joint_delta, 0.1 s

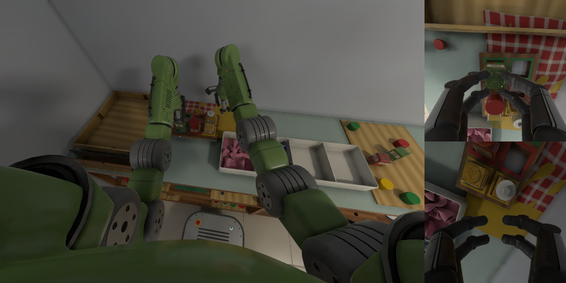R joints -23 56 21 34 125 142 120, 648 38 134, 0 0 -100, 89 46 0, 22, tips 18 -19 130, 18 19 130, -18 18 130, -18 -18 130. L joints 6 6 83 26 115 153 -69, 560 249 127, 1 0 -100, 100 2 1, 19, tips 19 18 145, 18 -17 146, -18 -16 145, -18 17 145. Torso joints 670. Base. Head 9 57. Camera 104 12 663, 53 8 -84, 15 -99 0

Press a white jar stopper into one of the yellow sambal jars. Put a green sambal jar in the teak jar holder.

R500501500498499501500501t500500500i500500500m500501501r500500500 L500499502499499501499485t499489496i503517493m503513495r503486495 B500500500 E501500
